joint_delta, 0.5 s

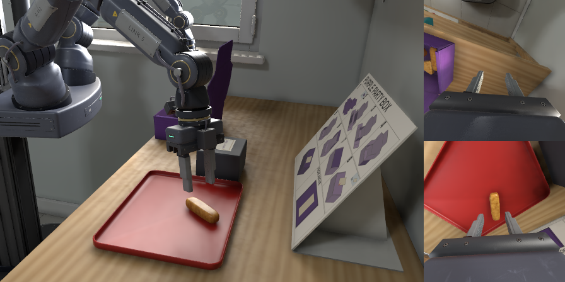R joints 29 45 -10 65 -16 50 23, 525 -559 79, 11 -13 -99, 77 63 0, 48. L joints -7 33 -9 104 -25 36 17, 498 218 110, 17 -1 -99, 1 100 0, 50. Torso joints 561. Base. Camera 509 -1215 437, 5 92 -38, 100 -4 5

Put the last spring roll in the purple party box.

R513547500490503457501500
